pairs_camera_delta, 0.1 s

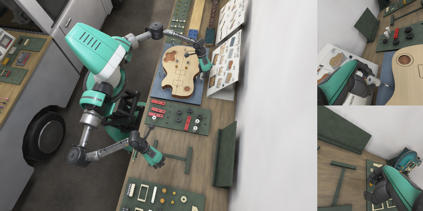R -6 284 1083, 8 42 90, 79 53 -31, 28, tips 15 25 124, 21 68 125, 4 69 125, -12 69 122, -27 71 109. L 306 -218 1398, 8 43 90, -45 -79 41, 18, tips 15 -31 124, 23 -65 125, 5 -63 125, -10 -43 56, -22 -42 50. Base. Camera 1303, -8 -43 -90

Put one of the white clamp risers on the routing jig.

R: position x=+0 y=+0 z=+0 grip=+1 thumb thumb_x=+0 thumb_y=+0 thumb_z=+1 index index_x=-1 index_y=+0 index_z=+0 middle middle_x=+0 middle_y=+0 middle_z=+0 ring ring_x=+0 ring_y=+1 ring_z=+0 little little_x=+0 little_y=+1 little_z=+0 | L: position x=+1 y=+2 z=+4 grip=-15 thumb thumb_x=+1 thumb_y=-13 thumb_z=-3 index index_x=-1 index_y=+7 index_z=-2 middle middle_x=+0 middle_y=+7 middle_z=-3 ring ring_x=+0 ring_y=+1 ring_z=+0 little little_x=+0 little_y=+0 little_z=+0 | base forward=+0 left=+0 turn_left=+0.0
